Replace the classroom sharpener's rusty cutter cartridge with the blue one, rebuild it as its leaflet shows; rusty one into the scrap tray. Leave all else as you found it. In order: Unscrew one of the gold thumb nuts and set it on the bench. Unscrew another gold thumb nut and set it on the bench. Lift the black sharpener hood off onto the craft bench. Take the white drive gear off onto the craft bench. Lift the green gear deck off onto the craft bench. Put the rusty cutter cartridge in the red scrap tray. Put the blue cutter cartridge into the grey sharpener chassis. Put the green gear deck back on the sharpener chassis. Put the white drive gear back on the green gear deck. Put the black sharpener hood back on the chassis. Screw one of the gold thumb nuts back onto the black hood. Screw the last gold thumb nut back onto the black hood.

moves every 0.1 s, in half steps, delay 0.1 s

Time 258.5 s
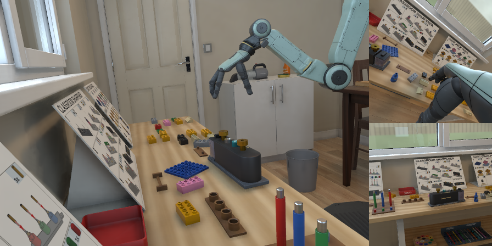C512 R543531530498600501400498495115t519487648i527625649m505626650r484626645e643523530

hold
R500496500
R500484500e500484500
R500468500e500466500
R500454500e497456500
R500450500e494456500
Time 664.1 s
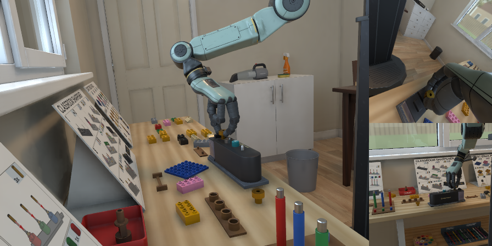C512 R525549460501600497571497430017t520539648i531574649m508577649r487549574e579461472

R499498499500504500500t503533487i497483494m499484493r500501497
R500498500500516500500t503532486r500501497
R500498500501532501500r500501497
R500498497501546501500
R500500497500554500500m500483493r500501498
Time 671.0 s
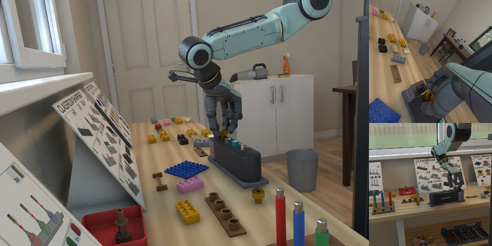C512 R524549460502600501565498576038t520527649i530585650m508585649r487548579e585464455

R503494500500482500500
R501498501500462500500
R500500500500438500500
R501500499501422501500
R501500499501416501500
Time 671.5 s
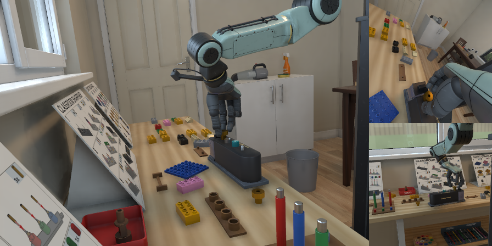C512 R524548460502600501541498591038t520527649i530585650m508585649r487548579e594468455

R501500501501414501500
R500502500500412503500
R500502500500414503500
R500500500500418503500
R501498501500422503500
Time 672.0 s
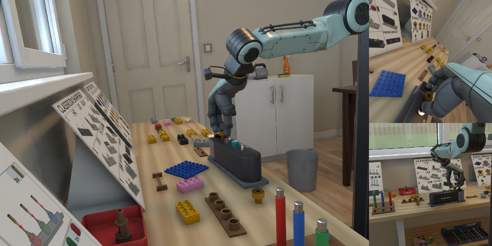C512 R524548460501600502461498592038t520527649i530585650m508585649r487548579e618476462

R501500501499428501500
R500500500499436501500
R500500500500440503500
R500500500500446503500
R500500500499452501500
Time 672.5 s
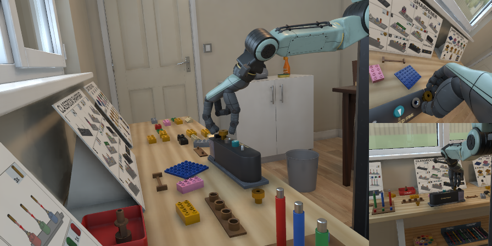C512 R524548459499600503413498549038t520527649i530585650m508585649r487548579e635477468

R500500500499454501500
R500502500499454501500
R500500500499456501500
R500500500500456500500
R500500500500456500500
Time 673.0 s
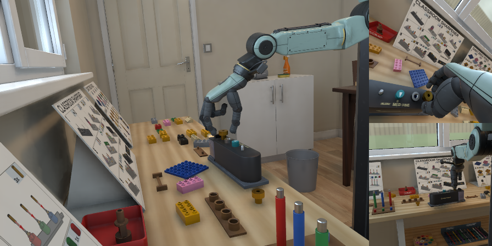C512 R524548459498600501400498506038t520527649i530585650m508585649r487548579e639477468

R499500501499456499500
R500500503499456499500
R500500500499454501500
R500500500499452501500
R500500500500450500500
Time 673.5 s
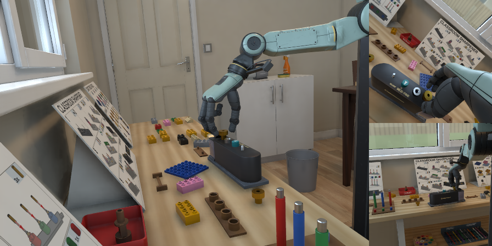C512 R524548459497600500407498464038t520527649i530585650m508585649r487548579e636477467

R500500500500444500500
R500500500500440500500
R499500501500434497500
R499500501500428497500
R499500501500422497500
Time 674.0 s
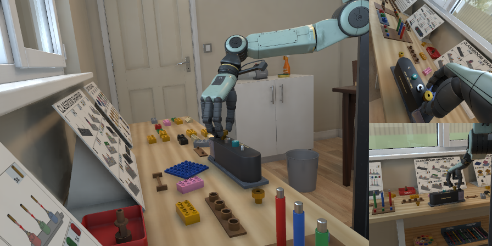C512 R524548459497600499440497420038t520527649i530585650m508585649r487548579e623477470

R500500500501416499500
R500500500501414499500
R500500500500414497500
R499500501500412497500
R499498501501412499500
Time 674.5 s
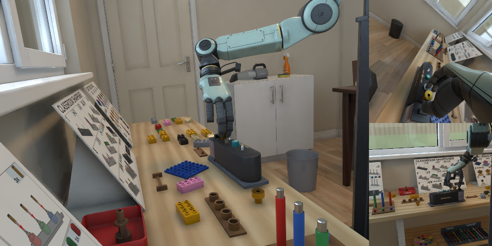C512 R525548459498600497514497401038t520527649i530585650m508585649r487548579e599471474

R500498500503422497500
R501500499503440497500
R501500499501460499500
R501504501501482499500
R501506504
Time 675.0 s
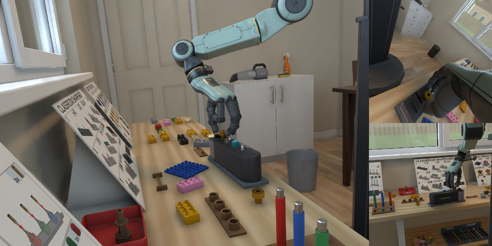C512 R525548459500600497570498429038t520527649i530585650m508585649r487548579e581462472

R500504503501500499500
hold
hold
hold
Rt500504500i500496500m500498501
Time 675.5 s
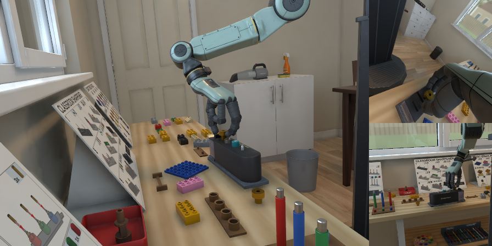C512 R525549460501600498571498430038t520527649i530585650m508585649r487548579e579461472

Rt500506500i500494500m500496501
Rt500506500i500494500m500495500
Rt500505500i500494500m500494500
Rt500505500i500494500m500494500
Rt499505500i500493500m500495500
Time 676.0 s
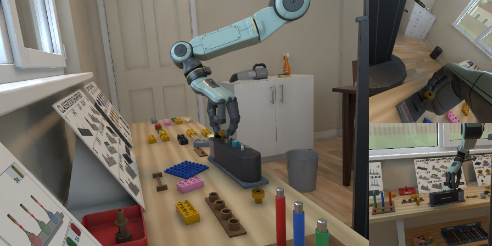C512 R525549460501600498571498430024t520535649i531577650m508579650r487548579e579461472

Rt499502499i500498499m500499499
Rt501513496i499493497m500494497r500500499
R499500501t503526490i498487495m499487494r500500497
Rt505537484i497481493m499482492r500500496
Rt504535485r500500496
Rr500500497
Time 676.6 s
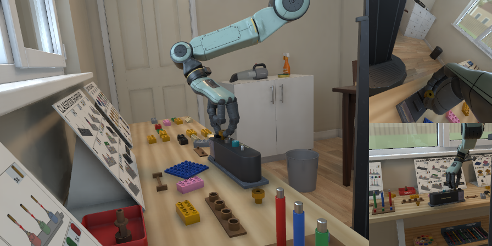C512 R525549460501600498571497430017t520539648i531574650m508576649r487548576e579461472

Rr500500497
Rr500501497
hold
Ri497481493r500501497
hold
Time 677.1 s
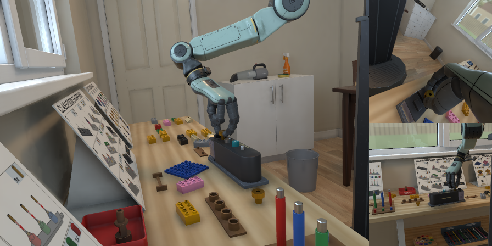C512 R525549460501600498571497430016t520539648i531574650m508576649r487549571e579461472

R501496499r500501497
hold
hold
R500496500500512500500r500502499
R500496500500526500500
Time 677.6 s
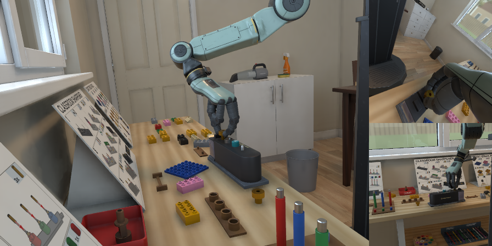C512 R525549460501600498571497430016t520539648i532573650m508576649r487550568e579461472

R501496499500540500500
R503496500500552500500
R501498501499558501500
R500498500500558503500
R501496499501558501500
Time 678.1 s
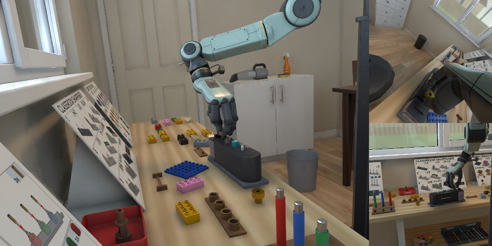C512 R525549460501600497538497408016t519539648i532573650m508576649r487552567e590467474

R500498500500556500500
R500498500499556501500
R501498499500558503500t506534485
R500498500501558501500
R500498500500556500500
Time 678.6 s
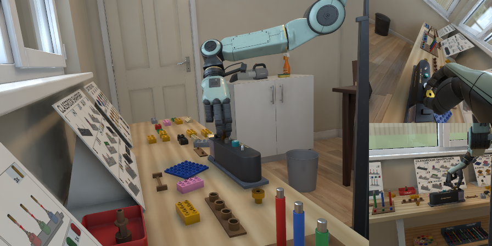C512 R525549459499600498484498401016t520539648i532573650m508575649r487552567e607474473

R499498499500556500500
R500498497501558501500
R501498499500558503500
R501498499500558503500
R500498497501556501500
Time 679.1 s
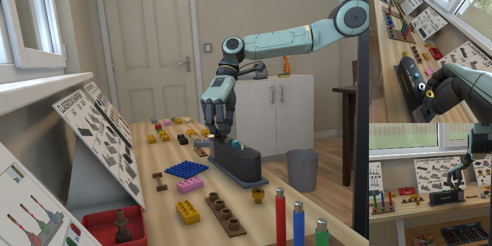C512 R525549459498600498434498425016t521539648i532573650m508575649r487552567e624477469

R499498499501556501500
R499498499500554500500
R499498499500550500500
R499498499501546501500
R499498499501544501500
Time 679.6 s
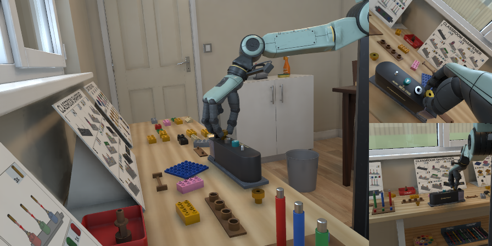C512 R524549459498600499405498467016t521539648i532573650m508575649r487552567e636477467

R499498499500542500500
R499498499500542500500t503535485m499485493
R497498500501542501500
R497498500501544501500
R497498500501544499500
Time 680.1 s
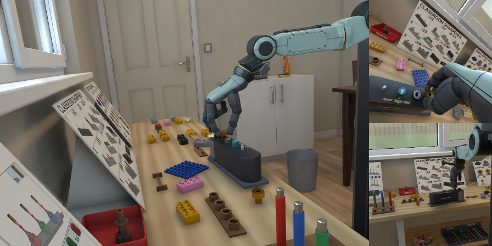C512 R524549459497600501400497508016t521539648i532573650m507574649r487552567e640477468

R497498500501546499500
R497498500501550499500
R497498500501552499500
R497498500501554499500
R497498503501558499500
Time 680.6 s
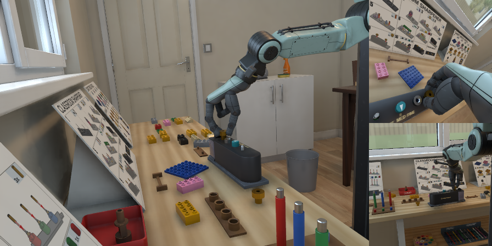C512 R524549459498600502414497551016t521539648i532573650m507574649r487552567e635477468

R497498503500558497500
R499498501500558497500
R499498501501558499500t503535485i496481492
R497498503501558499500
R497498503500558497500
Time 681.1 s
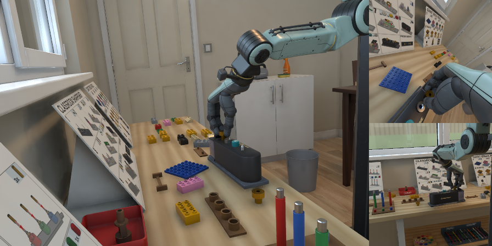C512 R524549459498600502453497588015t520539648i532573650m507574649r487552567e622476463

R499498501500558497500
R500498503500558497500
R500498503500560497500
R500498503500560497500
R500498503499558496500
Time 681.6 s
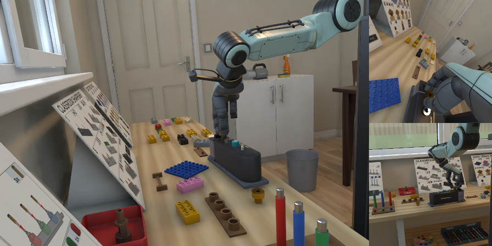C512 R523549459499600502507498600015t519539648i532572649m507575649r487552567e605473457

R500498503499558496500
R500498503500558497500
R500498503500550497500
R501498501499538496500
R501498501499524496500t507534485
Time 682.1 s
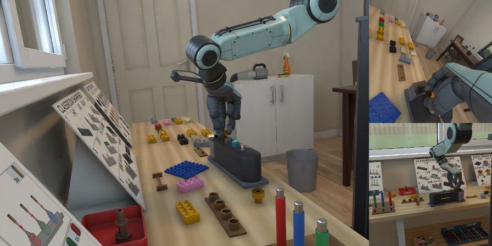C512 R523549460501600502556498583015t518539648i532572649m507575649r487552567e589466454

hold
hold
R501498501500500500500t504525491i497487495m500489495
Rt501507498i499496499m500497499
Rt499500500i500501500m500501500
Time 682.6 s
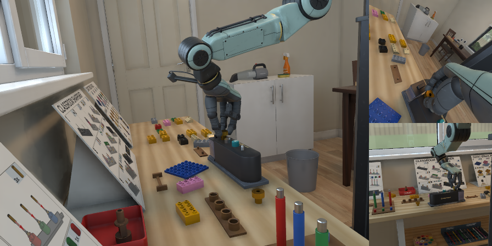C512 R524549460502600502564497576016t519539648i532573649m507575649r487552567e585464454

Rt499500500
Rt500500499m500501500
Ri500501500m500501500
Rt500498500i500503500m500503500
Rt500493500i500508500m500508500r500498504
Rt501490500i499509500m501509500r500498506
Rt501493500m501505500r500499506
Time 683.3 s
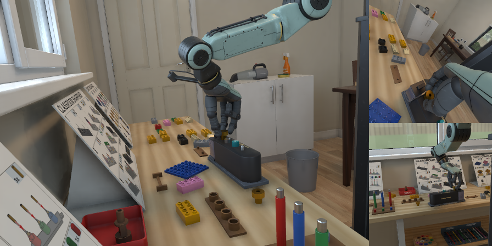C512 R524549460502600502564497576027t519533648i532578650m507581649r487551568e585464454

Rt501498500m501501500r500499507
Rm501499500r500499506
Rr500499505
Rr500499502
hold
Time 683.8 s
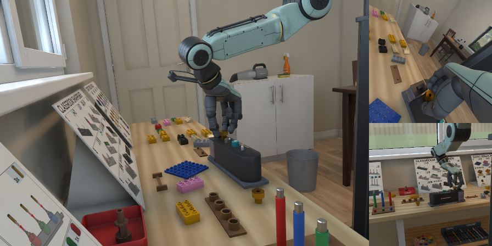C512 R524549460502600502564497576038t520527648i531584650m508585649r487549579e585464454

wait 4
R500502500
hold
hold
R500498500
R501494501
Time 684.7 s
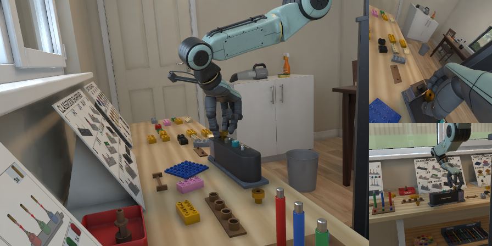C512 R524549460502600502564497576038t520527648i531584650m508585649r487548579e585464454

R504492501500498500500
R503496500500482500500
R500500500500462500500
R500500500500440500500
R501500499500422500500
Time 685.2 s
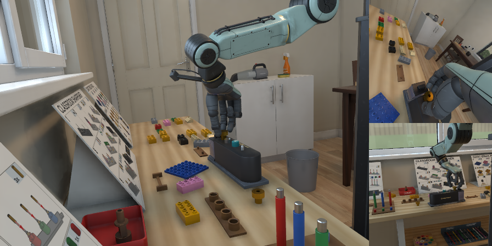C512 R524548460502600502548498588038t520527648i531584650m508585649r487548579e590466455

R503500500500414500500
R501500501501414501500
R500502500500414503500
R500502500499414501500
R503500500499416501500
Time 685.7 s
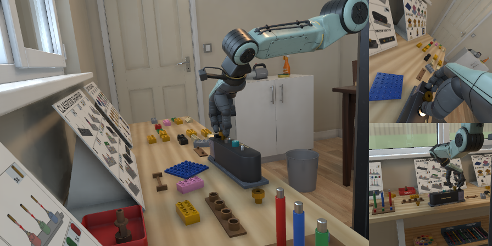C512 R523548460501600502469498595038t520527648i531584650m508585649r487548579e613475460

R501500501500420503500
R501500501500426503500
R500500500500434503500
R500500500500440503500
R500500500499446501500
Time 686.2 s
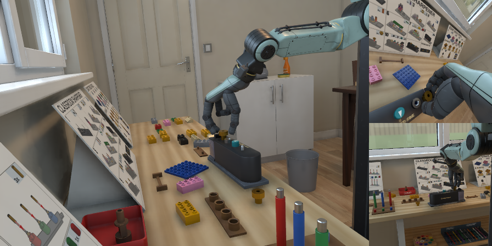C512 R524548459499600503415498553038t520527648i531584650m508585649r487548579e633477467

R501500499499452501500
R500500500499454501500
R500500500499456501500
R500500500499456501500
R500500500499456501500
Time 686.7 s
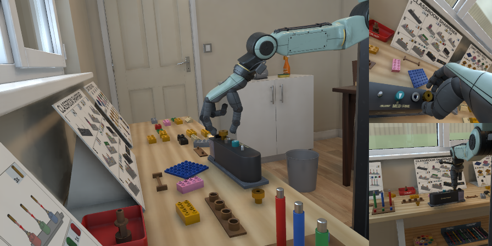C512 R524548459498600502400498510038t520527648i531584650m508585649r487548579e639477468

R499500501497458500500
R500500500499458499500
R500500500500456500500
R499500501500454500500
R499500501500452500500
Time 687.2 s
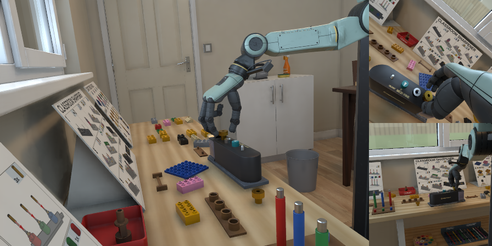C512 R524548459497600500405498468038t520527648i531584650m508585649r487548579e637477467

R500500500500450500500
R500500500500444500500
R501500501500440500500
R500500503499434499500
R499500501500428497500
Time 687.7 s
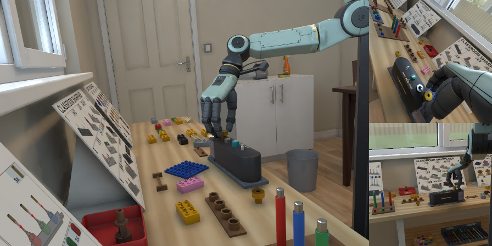C512 R524548459497600499434497425038t520527648i531584650m508585649r487548579e627477469

R499500499500422497500
R500500500500416497500
R501500501501414499500
R500500500501412499500
R500500500500412497500
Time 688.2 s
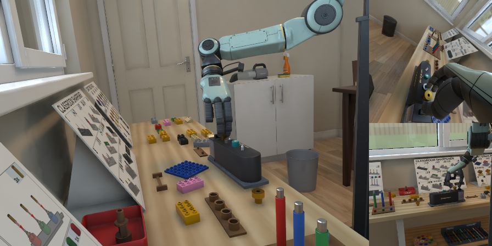C512 R525548459498600498506498400038t520527648i531584650m508585649r487548579e604472474

R499498501501414496500
R500498500503422497500
R500498500501438499500
R501500501501460499500
R501504501501482499500
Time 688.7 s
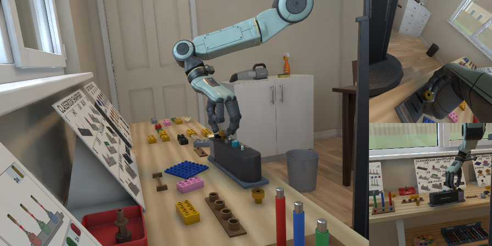C512 R524548459500600497568497427038t520527648i531584650m508585649r487548579e582463473

R501506501
R500504503
hold
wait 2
Rt500502500i500498500m500498500
Rt500503500i500496500m500496500
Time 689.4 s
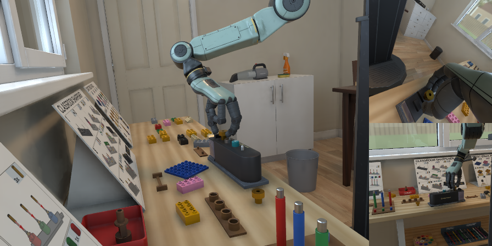C512 R525549460501600497572497430038t520527648i531584650m508585649r487548579e579461472

Ri500496500m500496500
Rt500503500i500496500m500496500
Ri500496500m500496500
Rt500503500i500496500m500496500
Ri500496500m500499500
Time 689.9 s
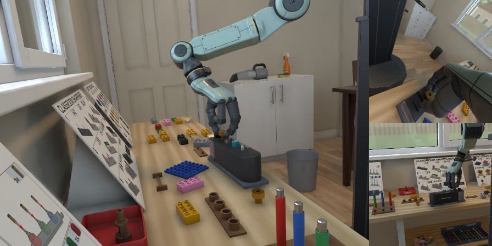C512 R525549460501600497572497430028t520531648i531579650m508579650r487548579e579461472

Rt500503500i500496500m500501500
Ri500498500
Rt499503501i500501500
Rt499503501
Rt500504500
Rt500506500
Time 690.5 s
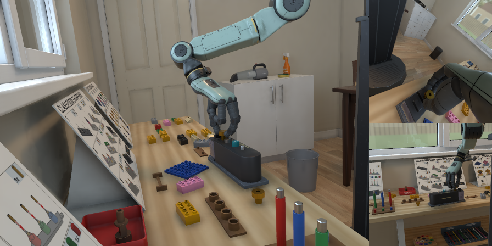C512 R525549460501600497571497430023t519536649i531577650m508580650r487548579e579461472

Rt501511497i499494498m499495498r500500499
Rt502521493i498488496m499490496r500500496
Rt503526490i498485496m499487495
Rt503526490i498486496r500500496
Rt502527490i498486496m500487496r500500497
Rt502528489m500487495r500500497
Rt503530488i497485495m500486495r500501497
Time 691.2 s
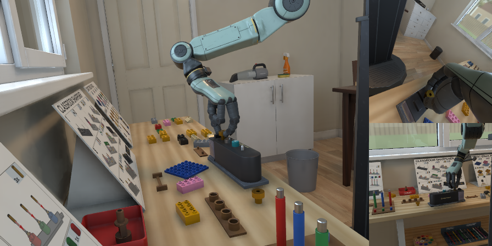C512 R525549460501600497571497430017t520540649i531575650m508577649r487548574e579461472

Rt503531487r500501497
R500500500500504500500t503535484i497482493m499484493r500501497
R499500499500512500500r500501497
R500498497500522500500
R500498497500534500500r500502499
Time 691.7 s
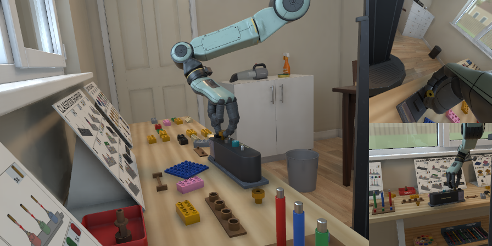C512 R525549460501600497568497427016t519540648i531574650m507577649r487550569e580462473

R500500497500542500500
R500498497501542501500
R500498497501542501500
R500500497499544501500
R499500499499544501500t507535485
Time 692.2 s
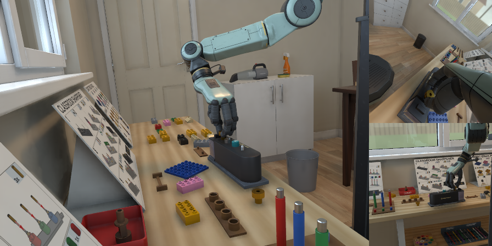C512 R525549460501600498538498407016t517540648i532573649m507577649r487552568e590467474

R499498499501542501500
R497498497501542501500
R497500497499544501500t506529489i497485495m500487495r499500499
R499498499499544501500t506528489i497486495m500488495
R499498499501542501500t506532487i496484494m500486494
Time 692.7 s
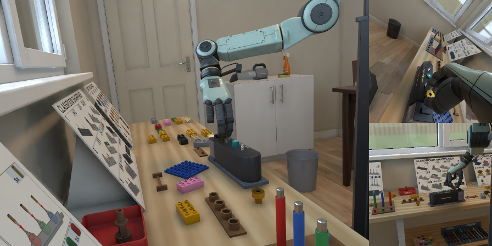C512 R525549460500600497498497400016t518540648i532574649m507577649r486552568e603472474

R497500497501542501500t506535485i496482494m500485494
R499498499500544503500t505532487i497484494m500486494
R497498500500544503500t506535485i497482493m500485494
R496500499500542500500
R496500499500542500500
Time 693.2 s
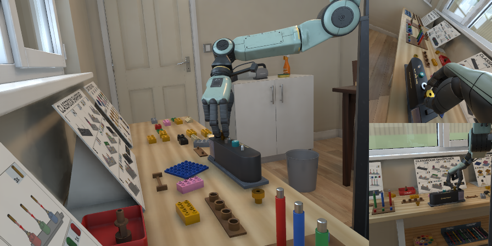C512 R525549459499600498458497409016t519540648i531574650m507576649r486552567e616476471

R499500499501542501500
R499500499501542501500
R497500500501542501500
R497500500501540501500
R497500500501530501500
